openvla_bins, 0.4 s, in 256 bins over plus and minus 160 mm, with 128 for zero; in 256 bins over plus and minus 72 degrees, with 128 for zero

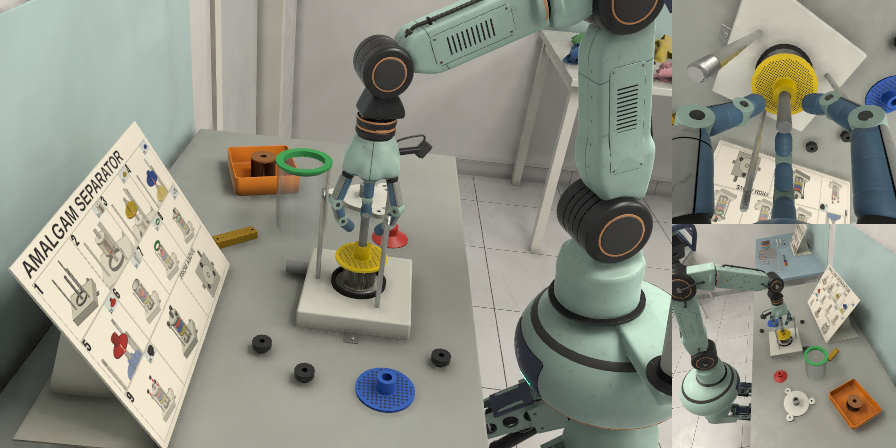R 46 -5 1063, -8 86 50, -10 50 -86, 38, tips 0 -28 146, 24 13 146, -23 13 146. Base. Camera 685, 7 -86 -51

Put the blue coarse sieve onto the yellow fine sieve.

135 84 85 128 128 128 80 128 128 129 128 128 128 127 128 128 128 128 128
